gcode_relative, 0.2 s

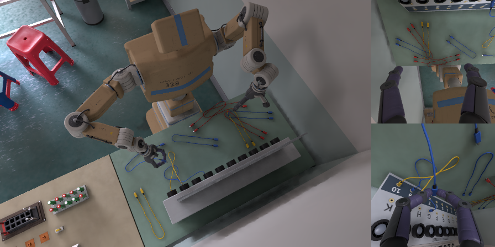R 410 -274 946, 35 35 -87, -70 71 1, 6, tips 0 -9 145, 0 14 145. L 394 193 1197, 0 0 -100, 0 -100 0, 126, tips 0 75 146, 0 -74 147. Base. Camera 663 -278 2144, -31 16 -94, 45 89 1

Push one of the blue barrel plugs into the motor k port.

T1 G91 G1 X15.9 Y-6.4 Z3.5 A-0.2 B-0.2 C-7.9 S0.0
